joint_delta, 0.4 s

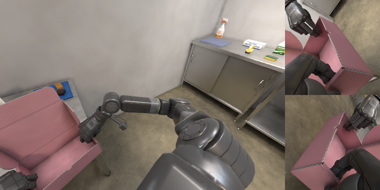R joints 36 48 -43 117 74 -62 -48, 416 -132 894, 34 5 -94, 0 100 6, 4, tips 15 36 124, 23 55 125, 6 56 125, -10 43 56, -22 42 50. L joints 50 53 -61 117 76 -52 -43, 415 117 895, 34 -5 -94, 1 100 -5, 4, tips 15 -38 124, 24 -56 125, 7 -57 125, -10 -43 56, -22 -42 51. Torso joints 310. Base. Head -50 40. Camera 60 -67 1410, 47 -59 -66, -77 -64 2

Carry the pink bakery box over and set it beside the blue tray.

R501499499500498500501496t503524490i498488495m499490494r500500500l500500500 L500500500500501501499496t502476490i497512495m499512494r500500500l500500500 B494473503 E501500
